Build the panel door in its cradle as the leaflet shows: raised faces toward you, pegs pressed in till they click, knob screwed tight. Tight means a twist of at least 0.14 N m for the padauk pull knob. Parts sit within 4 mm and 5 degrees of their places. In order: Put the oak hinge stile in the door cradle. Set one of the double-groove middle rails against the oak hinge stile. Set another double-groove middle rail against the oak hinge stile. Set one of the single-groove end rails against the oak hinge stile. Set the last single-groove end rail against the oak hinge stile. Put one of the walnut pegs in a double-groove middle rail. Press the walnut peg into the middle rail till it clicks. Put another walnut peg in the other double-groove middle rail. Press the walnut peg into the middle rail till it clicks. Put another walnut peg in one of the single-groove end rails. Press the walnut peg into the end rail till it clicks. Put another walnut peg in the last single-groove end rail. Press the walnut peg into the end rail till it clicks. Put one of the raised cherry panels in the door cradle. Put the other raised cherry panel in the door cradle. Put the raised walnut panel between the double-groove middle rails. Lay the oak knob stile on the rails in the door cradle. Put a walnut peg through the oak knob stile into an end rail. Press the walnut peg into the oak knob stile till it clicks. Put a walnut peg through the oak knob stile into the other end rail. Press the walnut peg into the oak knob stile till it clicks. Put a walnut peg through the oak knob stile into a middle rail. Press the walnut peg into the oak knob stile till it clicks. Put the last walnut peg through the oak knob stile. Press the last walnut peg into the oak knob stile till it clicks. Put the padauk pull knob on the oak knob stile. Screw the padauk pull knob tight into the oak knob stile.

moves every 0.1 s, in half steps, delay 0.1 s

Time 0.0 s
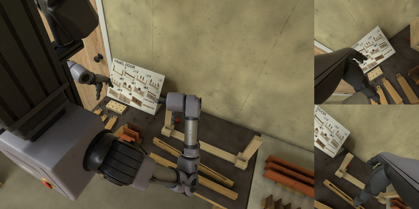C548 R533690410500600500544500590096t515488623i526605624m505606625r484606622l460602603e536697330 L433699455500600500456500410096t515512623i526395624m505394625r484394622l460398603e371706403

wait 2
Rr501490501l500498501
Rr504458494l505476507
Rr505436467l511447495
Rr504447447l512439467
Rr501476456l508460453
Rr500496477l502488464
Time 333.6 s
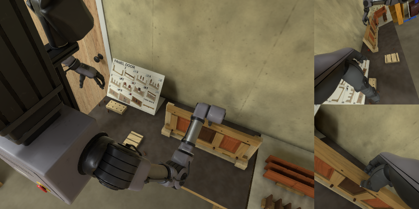C548 R581719421502600501542498591016t515531625i522562625m505561626r488543556l472540551e525699338 L417691456499600500400499493096t515512623i526395624m505394625r484394622l460398603e344687415

R500508500
R502508500
R502508502
R500506502
R500506500t505532487
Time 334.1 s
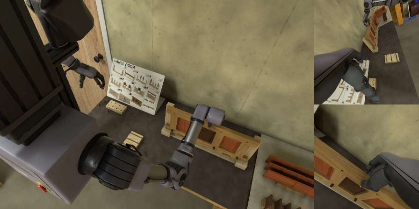C548 R582722421502600501542498591016t515530625i522562625m505561626r488543556l472540551e525700337 L417691456499600500400499493096t515512623i526395624m505394625r484394622l460398603e344687415

R500508500
hold
hold
R500498500
hold
hold
hold
R500498500
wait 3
R500500500t504524492i499489496m500489495
Rt501507498i500497499m500497499
Rt500499500i500501500m500501500
hold
Rt500499500i500501500
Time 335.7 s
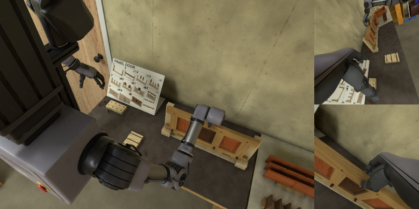C548 R582722421502600502542498591018t515529625i522563625m505562626r488543556l472540551e525700337 L417691456499600500400499493096t515512623i526395624m505394625r484394622l460398603e344687415

Rm500501500
Rt500497500i500503500m500503500
Rt500494499i501506500m500507499r500499503l500499503
Rt501492499i501509500m500509499r500497506l501498505
Rt501492499i501511500m500510499r500497507l501498506
Rt500491500i501511500m500510500r500498506l500498505
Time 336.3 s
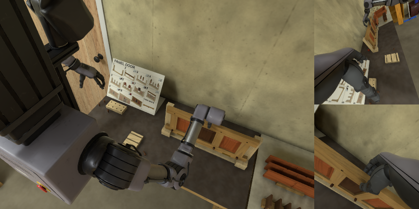C548 R582722421502600502542498591037t515520624i523573625m505572625r489540561l473538556e525700337 L417691456499600500400499493096t515512623i526395624m505394625r484394622l460398603e344687415

Rr500500504
Rt500496500i500503500r500500503
Rl500500501
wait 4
R498498500
R498486500
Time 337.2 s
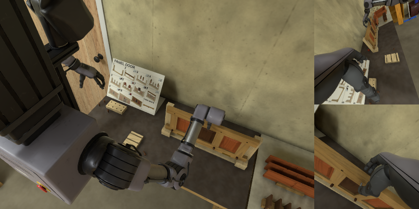C548 R582722421502600501542498591050t515514624i523579625m505579625r489540566l473538559e525700337 L417691456499600500400499493096t515512623i526395624m505394625r484394622l460398603e344687415

R500472500
R502464502
R500468500
R500478500
R500486500
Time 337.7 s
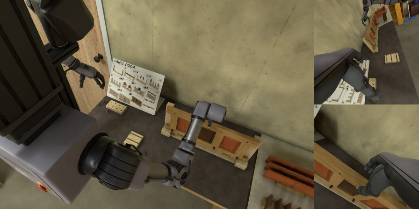C548 R581714421502600502542498591050t515514624i523579625m505579625r489540566l473538559e527698338 L417691456499600500400499493096t515512623i526395624m505394625r484394622l460398603e344687415

hold
R500498500
hold
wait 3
R502500500
hold
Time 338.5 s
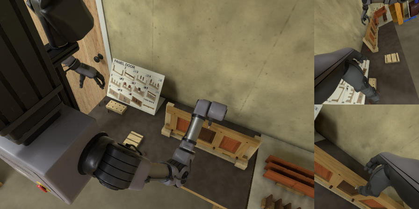C548 R581713421502600501542498591050t515514624i523579625m505579625r489540566l473538559e527698339 L417691456499600500400499493096t515512623i526395624m505394625r484394622l460398603e344687415

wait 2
Rt500499500i500502500m500499500
Rt500493501i501508501m500488495
Rt500483501i502517501m500471477
Rt500477499i502519500m500467458
Rt500480498i502517498m500480460
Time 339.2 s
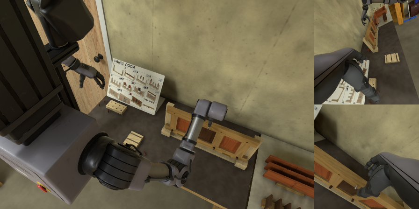C548 R582713421502600502542498591059t515499625i525595627m505551603r489540566l473538559e527698339 L417691456499600500400499493096t515512623i526395624m505394625r484394622l460398603e344687415

Rm500492473
Rm500499490
Rm500499495
hold
R498500498500498498500
R490502495502492498500
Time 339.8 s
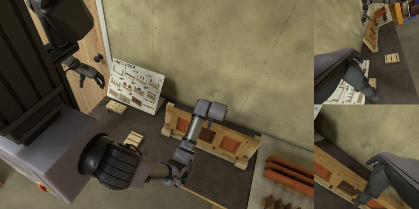C548 R582713421502600502542498591071t515488623i526605625m505544575r489540566l473538559e527698339 L417691456499600500400499493096t515512623i526395624m505394625r484394622l460398603e344687415

R479506491504484498500t500509502i499494501
R465512484506474496500t500512502i499491501
R449518477510466495500t500514501i499489500
R438522472510458495500t500512496i499490499
R434522472512452495500t500511491i499490494
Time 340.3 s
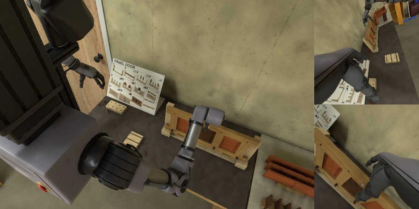C548 R574715418505600507524492597056t515499625i525595626m505544575r489540566l473538559e526701329 L417691456499600500400499493096t515512623i526395624m505394625r484394622l460398603e344687415

R432522472512452495500t500510487i499490490
R430526470512452495500t500510487i499490486
R429532474512452497500t500510492i499490490
R431538478512452497500t500510496i499490494
R433544480512454495500t500510499i499490498
